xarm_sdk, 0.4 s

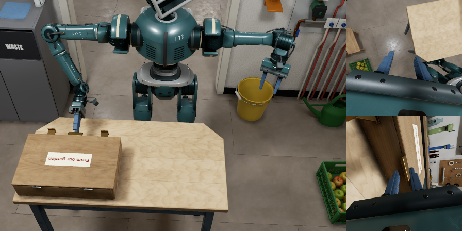R 364 -416 103, 93 -1 -37, 37 -1 93, 26. L 368 441 422, 34 -16 -92, -43 -90 0, 50. Base. Camera 1552 27 1586, -66 1 -75, -2 100 3
right.set_servo_cartesian([363.8, -415.5, 102.6, 111.5, -0.2, 89.2])
right.set_gripper_position(198)
left.set_servo_cartesian([368.3, 440.7, 421.6, -179.9, -22.4, -25.4])
left.set_gripper_position(385)
base.move(0.0, 0.0, 0.0)

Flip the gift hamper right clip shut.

right.set_servo_cartesian([335.1, -445.9, 91.5, 117.1, -0.1, 89.4])
right.set_gripper_position(108)
left.set_servo_cartesian([368.4, 440.8, 421.4, -179.9, -22.3, -25.4])
base.move(0.0, -0.2, 0.0)
